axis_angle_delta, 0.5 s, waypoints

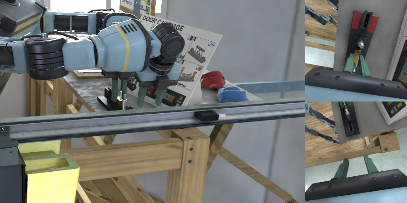R 595 -198 108, -18 33 -93, 88 48 0, 45. L 482 3 46, 0 0 -100, 88 48 0, 15. Base. Camera 674 -1553 555, -5 95 -31, 99 8 8

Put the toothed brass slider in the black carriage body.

right position: 0.0 0.0 0.0
left position: 0.0 0.0 -0.2; gripper: 0.0
base: 0.0 0.0 0.0
